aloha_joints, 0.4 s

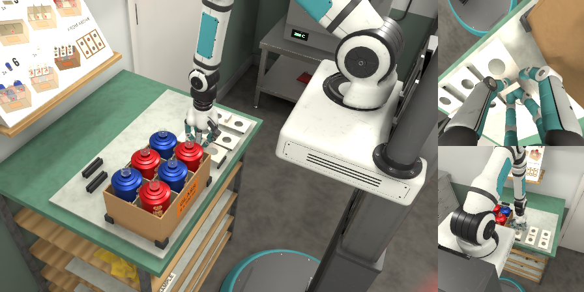R joints 5 56 117 0 7 -5, 464 -35 80, 0 0 -100, 100 0 0, 8, tips 0 -15 148, 35 -11 147, 6 9 146, -6 8 146, -35 -11 147. Torso joints 945. Base. Camera 42 810 967, 28 -67 -69, -89 -44 6
[0.089, 0.975, 2.041, 0.008, 0.122, -0.094, 0.05, 0.000, -0.015, 0.148, 0.035, -0.011, 0.147, 0.006, 0.009, 0.146, -0.006, 0.008, 0.146, -0.035, -0.011, 0.147, 0.945, 0.000, 0.000, 0.000]

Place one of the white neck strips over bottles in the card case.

[0.042, 0.726, 2.155, 0.004, 0.259, -0.043, 0.00, 0.000, -0.006, 0.144, 0.034, -0.012, 0.147, 0.001, 0.002, 0.141, -0.001, 0.002, 0.141, -0.035, -0.011, 0.147, 0.945, 0.000, 0.000, 0.000]
